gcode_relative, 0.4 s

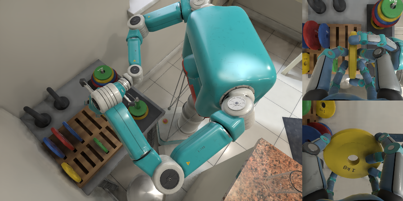R 545 140 980, 75 66 -3, 31 -30 90, 104, tips 0 -59 124, 60 0 124, 0 58 124, -57 0 124. L 543 151 1017, 34 -38 -86, -11 -93 36, 25, tips 0 19 122, 18 0 123, 0 -19 123, -20 0 123. Base. Camera 382 499 1670, -7 -47 -88, -99 11 2

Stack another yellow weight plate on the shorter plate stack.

T1 G91 G1 X0.0 Y0.0 Z0.0 A0.0 B0.0 C0.0 S89.0
T1 M100 (index) -0.1 -1.0 -0.8
T1 M100 (middle) -1.0 0.5 0.0
T1 M100 (ring) -0.2 -1.0 -1.0
T2 G91 G1 X-9.3 Y11.4 Z25.5 A0.0 B0.0 C0.0 S24.5
T2 M100 (thumb) 0.0 -0.8 1.2
T2 M100 (index) 1.2 0.0 0.2
T2 M100 (middle) 0.0 -1.1 -0.4
